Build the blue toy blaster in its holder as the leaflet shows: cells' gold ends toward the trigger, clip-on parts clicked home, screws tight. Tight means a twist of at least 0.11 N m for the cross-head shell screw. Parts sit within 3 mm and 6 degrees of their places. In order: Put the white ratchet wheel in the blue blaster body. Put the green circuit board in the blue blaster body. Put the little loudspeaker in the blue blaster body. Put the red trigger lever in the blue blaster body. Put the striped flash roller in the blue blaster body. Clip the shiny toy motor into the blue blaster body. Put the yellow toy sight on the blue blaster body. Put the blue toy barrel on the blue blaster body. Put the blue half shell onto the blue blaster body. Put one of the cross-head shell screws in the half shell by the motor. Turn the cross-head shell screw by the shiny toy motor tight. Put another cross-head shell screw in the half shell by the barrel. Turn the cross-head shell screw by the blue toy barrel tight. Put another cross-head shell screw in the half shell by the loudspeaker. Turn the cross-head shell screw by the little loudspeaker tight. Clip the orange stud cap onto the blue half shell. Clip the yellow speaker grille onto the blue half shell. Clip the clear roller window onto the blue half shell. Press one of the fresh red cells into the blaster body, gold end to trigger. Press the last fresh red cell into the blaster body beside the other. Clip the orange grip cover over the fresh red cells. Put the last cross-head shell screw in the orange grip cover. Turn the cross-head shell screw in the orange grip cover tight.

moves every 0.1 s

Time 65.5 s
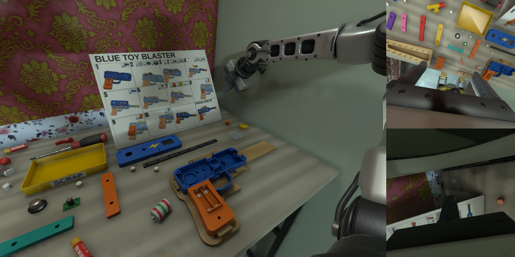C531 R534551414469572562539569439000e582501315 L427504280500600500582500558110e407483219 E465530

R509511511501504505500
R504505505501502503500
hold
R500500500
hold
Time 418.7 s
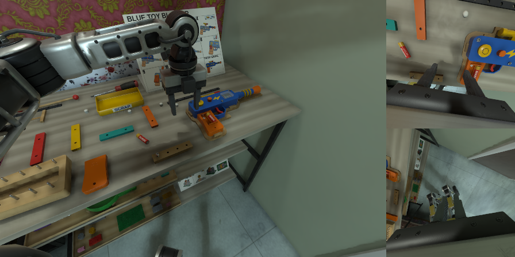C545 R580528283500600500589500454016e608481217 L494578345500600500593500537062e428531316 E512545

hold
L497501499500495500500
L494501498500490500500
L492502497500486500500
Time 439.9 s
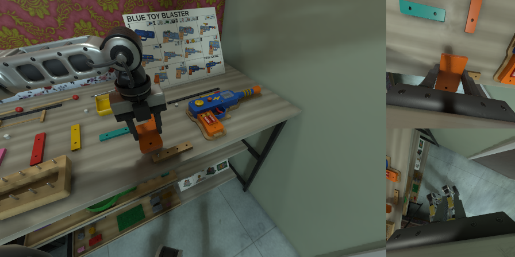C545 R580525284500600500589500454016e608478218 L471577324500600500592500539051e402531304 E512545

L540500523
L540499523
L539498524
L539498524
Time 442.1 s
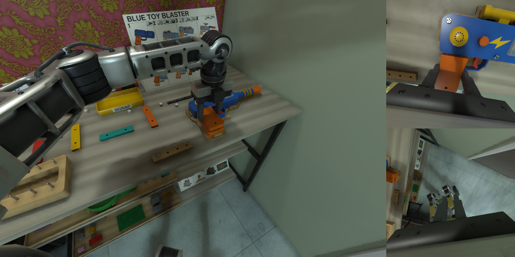C545 R580525284500600500589500454016e608478218 L512585349500600500592500539051e447533318 E512545

L500503500
L500503500
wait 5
L500502500
hold
hold
L501503500
hold
L500504500
L500505500
hold
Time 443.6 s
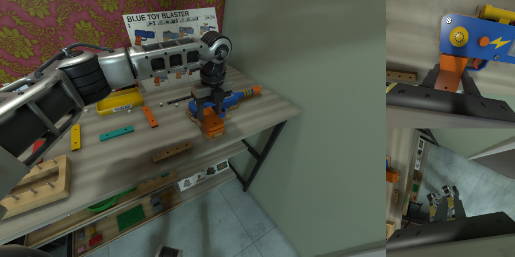C545 R580528283500600500589500454016e608481217 L513588349501600501592499539051e448537318 E512545

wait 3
L500504500
L500503501
L500502500
L500501500
hold
L500500500
hold
hold
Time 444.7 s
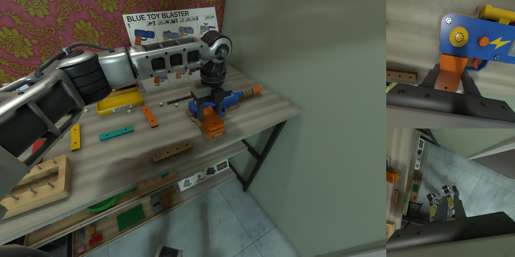C545 R580525284500600500589500454016e608478218 L512585349500600500592500539051e447533318 E512545

hold
L500499501
L501499501
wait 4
L500501500
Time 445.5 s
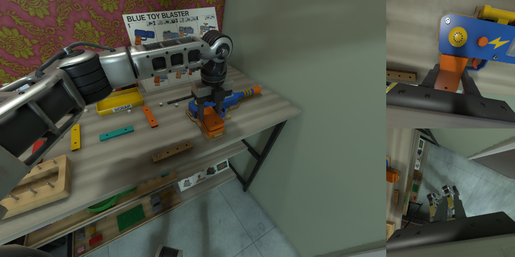C545 R580525284500600500589500454016e608478218 L512585350500600500592500539051e448533318 E512545

L500502500
L499503500
L499503500
L500503500
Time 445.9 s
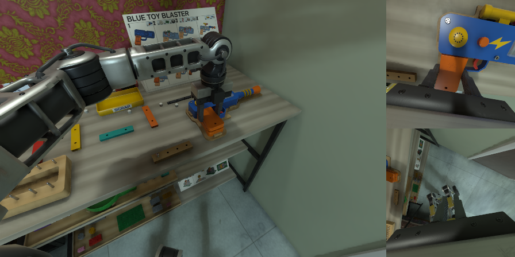C545 R580525284500600500589500454016e608478218 L512586350500600500592500539051e447533318 E512545

L500503500
L500502500
L500503500
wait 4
L501503500
L501504500
L501505500
L500506500
hold
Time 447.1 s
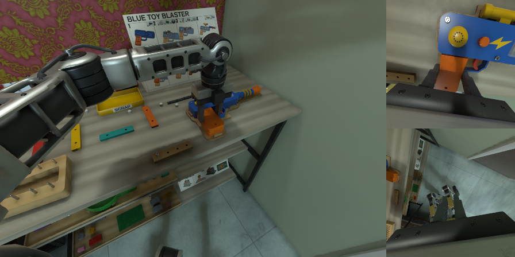C545 R580528283500600500589500454016e609481217 L513589349500600501592500539051e448537318 E512545

L500507500
hold
hold
hold
L501508500
L501509500
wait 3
L500505500
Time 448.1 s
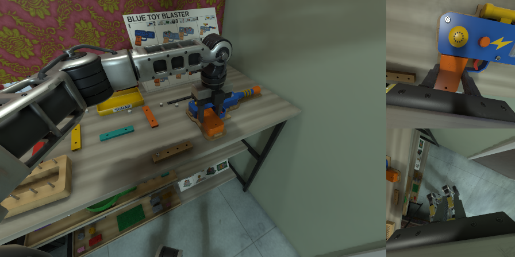C545 R580528283500600500589500454016e609481218 L513590349500600500592500539051e449537318 E512545

L500502499
hold
hold
L501501499500500500514
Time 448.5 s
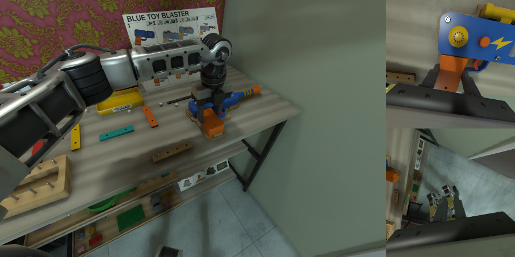C545 R580525284500600500589500454016e608478218 L512586350500600500592500539051e448534318 E512545

L501501499500500500509
L500501500
hold
hold
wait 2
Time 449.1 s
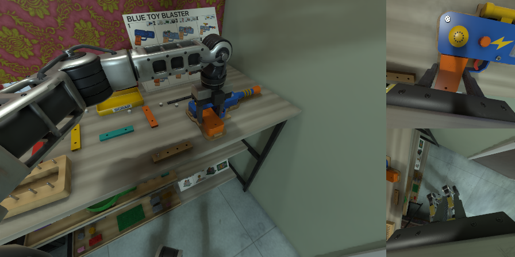C545 R580525284500600500589500454016e608478218 L513587349500600500592500539060e448534318 E512545

L500498500
L500495500
L500492500
L500489500
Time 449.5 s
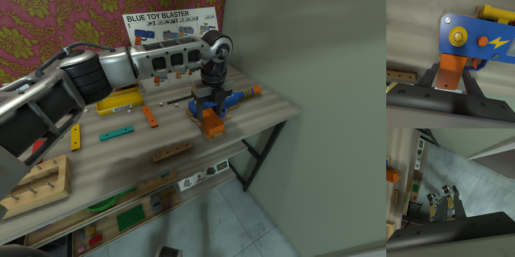C545 R580525284500600500589500454016e608478218 L512584349500600500592500539060e448533318 E512545

L499486499
L498485498
L499490498
L500497499
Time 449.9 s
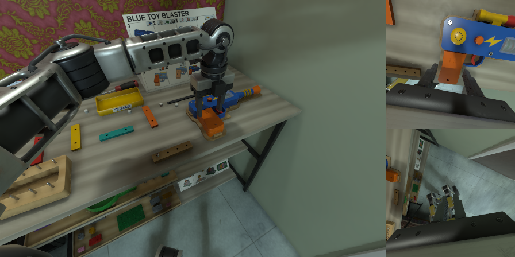C545 R580525284500600500589500454016e608478218 L512579349500600501592500539060e447530318 E512545

hold
hold
L494496496500495500493
L487492490500490500500
L482489485500486500493
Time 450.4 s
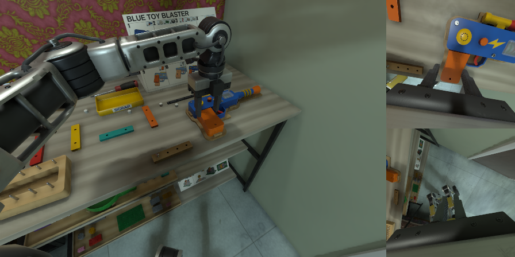C545 R580525284500600500589500454016e608478218 L509577347500600501589500546053e443530318 E512545

L481489483499483500500
L482492484499481500493
L483496485500481500500e479496498
L485500485500481500493
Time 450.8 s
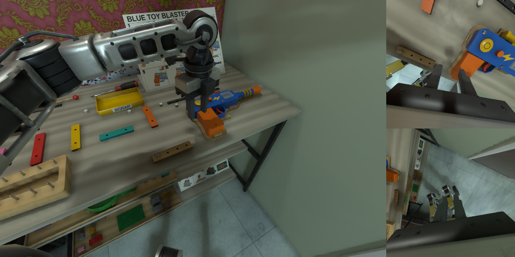C545 R580525284500600500589500454016e609478218 L501574340500600500573500569039e433529317 E512545

L486501486500481500500
L486502486499481500493
L486502486499481500500
L486503486500481500494
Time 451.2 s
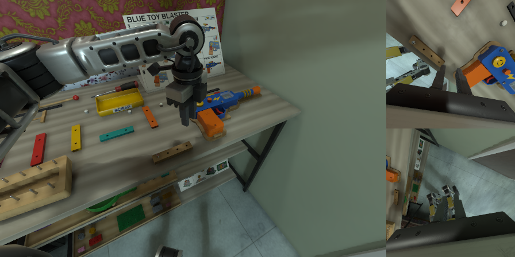C545 R580526284500600500589500454016e609478218 L495575333500600500550500587025e426530315 E512545

L486503486500481500500
L486503487499481500500
L486503487499481501500
L486503487500481501500
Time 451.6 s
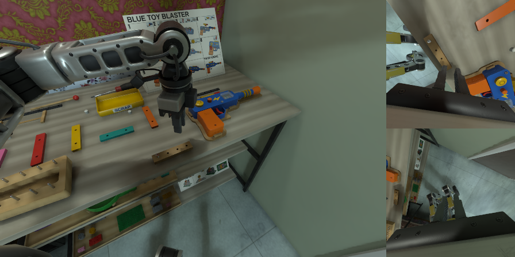C545 R580525284500600500589500454016e609478218 L489576327500600500523500597019e419531313 E512545

L486503486500481500500
L486503486500481500500
L486503487499481500500
L486505487499481500500
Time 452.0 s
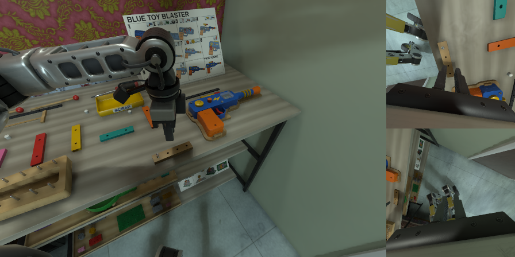C545 R580525284500600500589500454016e609478218 L483578321500600500493500600019e412532310 E512545

L485508486500481500500
L483514485500482500500
L482520486500483500500
L487520491500488500500
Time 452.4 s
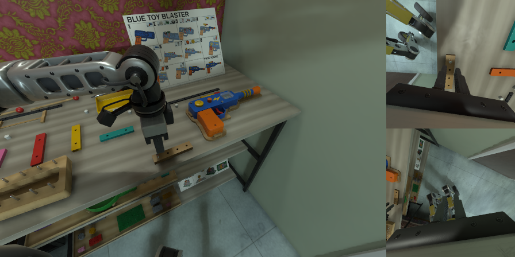C545 R580525284500600500589500454016e609478218 L475584315500600500466500594019e404534305 E512545

L494515496500494500500
L499508499
hold
hold
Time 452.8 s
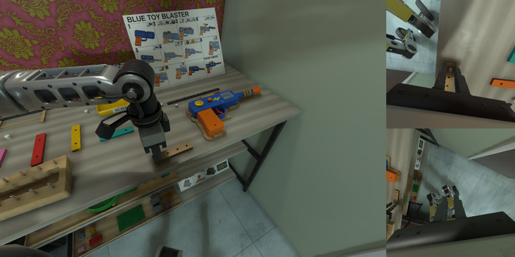C545 R580525284500600500589500454016e609478218 L474588314500600500461500592019e402536304 E512545

hold
L500501501
hold
L500502501
L500503501
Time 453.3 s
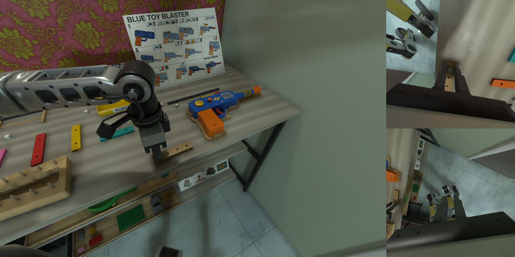C545 R580525284500600500589500454016e609478218 L474589314500600500461500592019e402536304 E512545

L500503500
hold
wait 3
L500501500
L501501499
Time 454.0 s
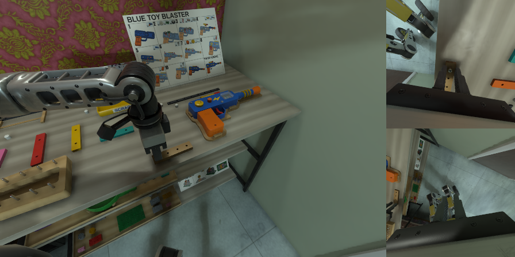C545 R580525284500600500589500454016e609478218 L474589314500600500461500592019e402537304 E512545

hold
hold
hold
L500500500500500500496
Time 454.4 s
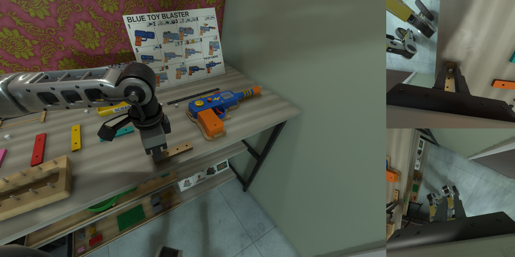C545 R580525284500600500589500454016e609478218 L474589314500600500461500592016e403537304 E512545

hold
L500500500500500500496
hold
L500500500500500500497
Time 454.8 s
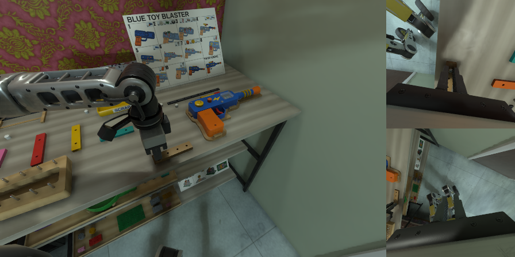C545 R580525284500600500589500454016e609478218 L474589314500600500461500592008e403537304 E512545

hold
L500500500500500500497
hold
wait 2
L500498500
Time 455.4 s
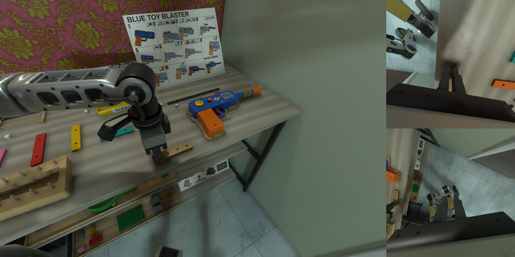C545 R580525284500600500589500454016e609478218 L474589314500600500461500592008e403537304 E512545

L500496500
L500494500
L500494500e500494501
L500494500
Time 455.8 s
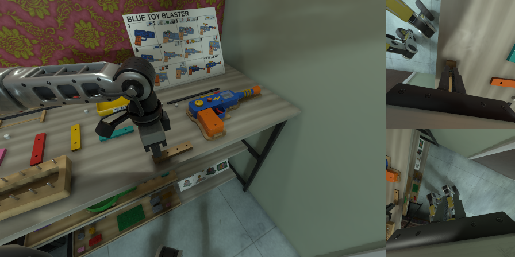C545 R580525284500600500589500454016e609478218 L474587314500600500461500592008e403535304 E512545

L499494500
L500493500
L501491501500498500500
L505488503500492500500
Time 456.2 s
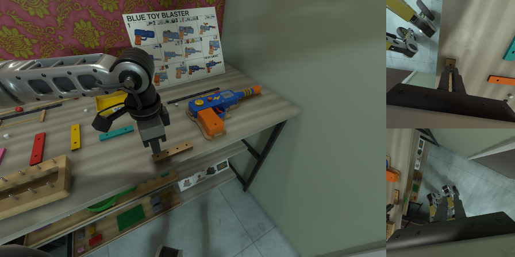C545 R580525284500600500589500454016e608478218 L474582314500600500458500591008e403533304 E512545

L509486505499486500500
L512487507499483500500
L513488509500482500500
L513488508501482500500
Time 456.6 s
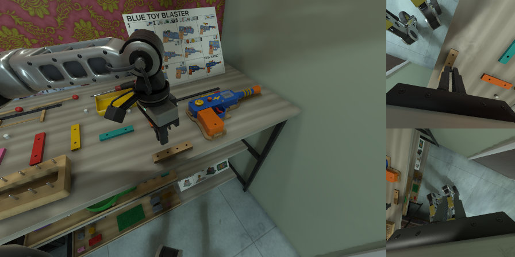C545 R580525284500600500589500454016e608478218 L480577318500600500437500577008e408531308 E512545

L512490507500482500500
L511495506500482500500
L511499506500482500500
L511500507500482500500
